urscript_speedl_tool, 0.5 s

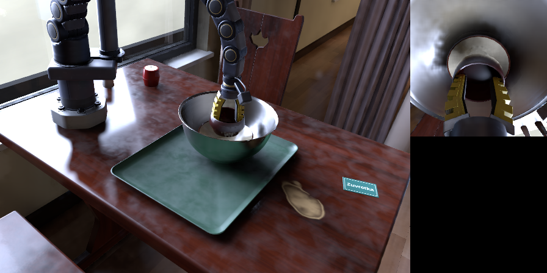R 91 456 794, 0 100 0, -99 0 -16, 42. Camera 576, 4 55 83, 100 -7 0

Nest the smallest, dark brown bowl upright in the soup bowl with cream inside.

speedl(in_tool([0.000, -0.002, 0.004, 0.00, 0.00, 0.00]), a=5)
rq_move(85)
